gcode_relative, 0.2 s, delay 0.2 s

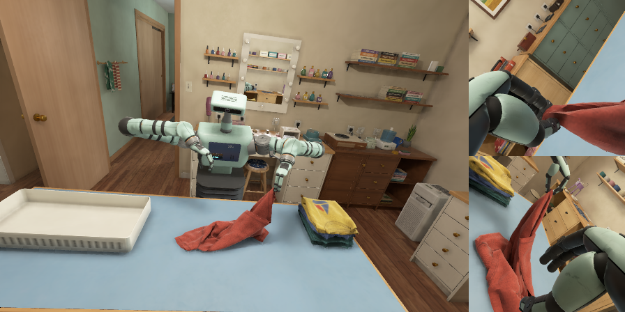R 404 -98 1055, 16 19 -97, 62 75 25, 43, tips 12 12 104, 18 67 106, 3 67 105. L 559 200 1054, 22 -10 -97, -89 39 -24, 0, tips 13 -39 102, 17 -48 105, 4 -45 104. Base. Camera 1281 -91 1514, -91 12 -41, 8 99 11

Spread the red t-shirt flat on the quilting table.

T1 G91 G1 X-1.7 Y-2.0 Z-1.1 A1.2 B-1.1 C0.6 S42.6
T2 G91 G1 X0.7 Y-5.3 Z28.4 A-1.1 B-2.2 C-2.3 S0.0
